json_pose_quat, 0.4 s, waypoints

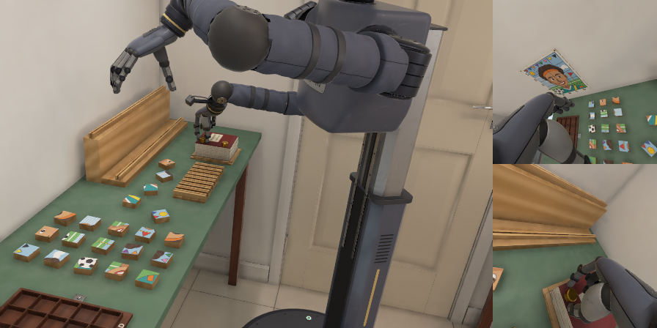R 284 -510 859, 0 0 -100, 22 -98 0, 12, tips 6 27 125, 25 63 125, 6 45 69, -10 41 62, -21 41 56. L 508 -29 1182, 0 0 -100, -100 0 0, 96, tips 15 12 123, 21 -106 124, 4 -106 125, -13 -107 122, -28 -104 102. Base. Camera 567 968 1470, -26 -87 -42, -96 25 8
{"right": {"position": [0.284, -0.510, 0.859], "rotation": [0.001, 0.994, 0.109, 0.000], "gripper": 0.012, "thumb": [0.006, 0.027, 0.125], "index": [0.025, 0.063, 0.125], "middle": [0.006, 0.045, 0.069], "ring": [-0.010, 0.041, 0.062], "little": [-0.021, 0.041, 0.056]}, "left": {"position": [0.508, -0.029, 1.182], "rotation": [0.000, -0.707, 0.707, 0.000], "gripper": 0.096, "thumb": [0.015, 0.012, 0.123], "index": [0.021, -0.106, 0.124], "middle": [0.004, -0.106, 0.125], "ring": [-0.013, -0.107, 0.122], "little": [-0.028, -0.104, 0.102]}, "base": [0.000, 0.000, 0.000]}

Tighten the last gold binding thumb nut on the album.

{"right": {"gripper": 0.000, "thumb": [0.007, 0.040, 0.124], "index": [0.024, 0.049, 0.123], "little": [-0.022, 0.041, 0.055]}, "base": [0.000, 0.000, -0.001]}
